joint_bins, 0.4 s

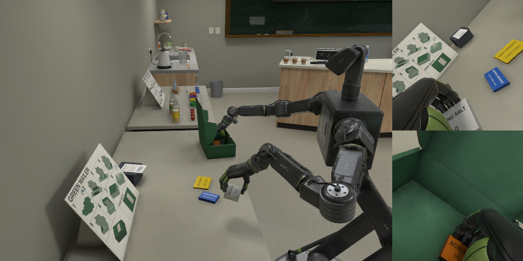R joints 56 46 -52 45 90 -52 -38, 616 -425 819, -2 5 -100, 93 37 0, 34, tips 16 20 124, 21 70 126, 4 70 125, -13 70 122, -27 66 109. L joints 48 70 -56 131 42 -66 54, 446 248 944, 12 -1 -99, -98 14 -12, 49, tips 16 -13 124, 21 -77 125, 4 -77 125, -12 -78 122, -27 -73 109. Torso joints 424. Base. Camera 364 1275 1610, 20 -90 -38, -98 -22 -1

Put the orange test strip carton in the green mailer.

128 128 128 128 128 128 128 148 128 112 129 128 143 129 128 140 129 128 138 128 128 141 128 128 128 128 128 128 128 128 91 128 128 128 128 128 128 128 128 128 128 128 128 128 128 128 128 128 128 128
